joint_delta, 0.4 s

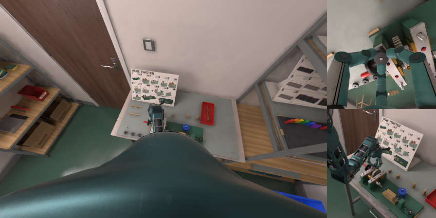R joints -12 5 95 8 -61 168, 470 96 123, 0 1 -100, -92 -39 0, 21, tips 0 -19 151, 16 9 151, -16 9 151. Torso joints 841. Base. Camera 96 4 919, 50 3 -87, 7 -100 0

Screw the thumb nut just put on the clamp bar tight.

R500502500500498499504t500497499i501500500m499500500 B500500500
